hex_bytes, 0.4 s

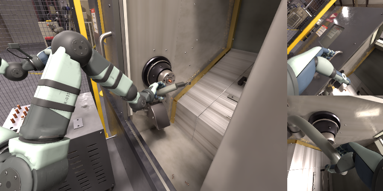R 95 355 612, 75 54 39, -3 -56 83, 44, tips 13 14 105, 18 70 105, 4 70 105, -10 73 103. L -323 122 595, 96 -17 20, 23 13 -97, 81, tips 13 10 103, 18 -89 104, 3 -89 105, -11 -90 102. Camera 1513, 0 51 86, 100 0 0

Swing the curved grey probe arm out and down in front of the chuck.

84F5B990E8D789D9F59B08028418038047EF8078007F47FF8017D27EF8018007FB801800800000800800800800800800800800800800800800
